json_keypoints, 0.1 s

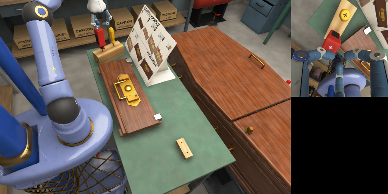R 318 463 254, 0 0 -100, 31 -95 1, 23, tips 0 -20 132, 17 10 132, -17 10 133. Base. Camera 187 -467 809, 25 56 -79, 92 -38 2
{"arm": {"points": [317.7, 463.2, 374.1, 311.4, 483.1, 254.0, 324.9, 442.2, 254.2], "thumb": [0.0, -19.7, 132.1], "index": [16.9, 9.8, 132.3], "middle": [-16.8, 9.5, 132.8]}, "base": [0.0, 0.0, 0.000]}

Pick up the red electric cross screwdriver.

{"arm": {"points": [314.9, 467.0, 374.0, 308.3, 487.7, 254.1, 321.7, 447.0, 254.0], "thumb": [0.0, -19.3, 132.1], "index": [16.6, 9.7, 132.2], "middle": [-16.7, 9.5, 132.9]}}
